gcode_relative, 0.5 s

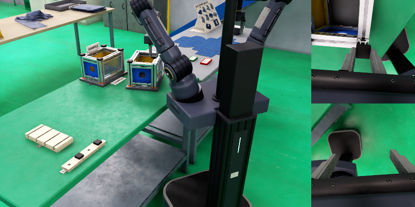R 333 -296 351, 0 0 -100, 0 -100 0, 110. L 455 167 233, 0 0 -100, -54 -84 0, 29. Base. Camera -1194 837 888, 81 -33 -49, -38 -92 0

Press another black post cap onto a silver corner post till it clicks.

T2 G91 G1 X-0.6 Y1.1 Z-13.1 A0.0 B0.0 C-0.2 S19.9
